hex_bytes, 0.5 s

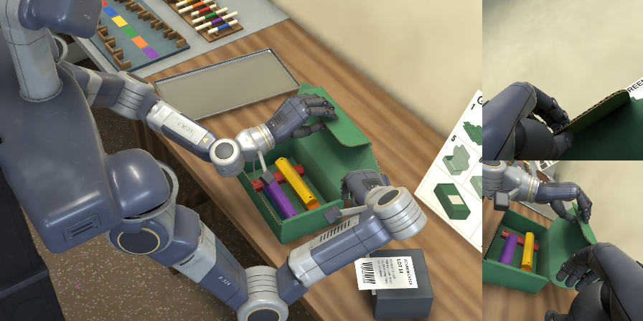R 182 1075 944, -9 96 27, -13 -28 95, 40, tips 15 20 124, 21 74 125, 4 74 126, -13 75 122, -27 77 110. L 156 1051 1176, 84 38 38, -34 93 -15, 0, tips 16 -44 122, 21 -58 125, 5 -59 125, -13 -58 123, -27 -60 109. Base. Camera 1259, -2 70 71, 100 3 0

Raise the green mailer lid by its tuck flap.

7717F28096F79B8A8E97080080080080080080080080080080080080080080080080A6B77EC60D80D7F3FFF7F380D80C80D7DF8187FE7F580D800800800802811800800800800
